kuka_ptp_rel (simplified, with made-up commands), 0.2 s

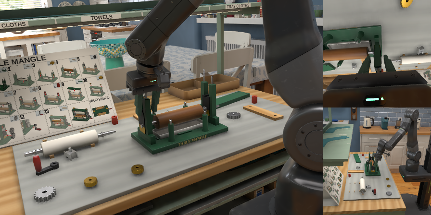R joints -30 23 105 -16 36 42, 497 139 908, 32 0 -95, 0 100 0, 38. Torso joints 376. Base. Camera -240 480 1184, 84 -44 -32, -49 -87 -7

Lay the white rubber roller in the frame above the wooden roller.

PTP_REL {A1 -0.12, A2 -2.41, A3 -1.55, A4 1.28, A5 3.84, A6 -1.54}
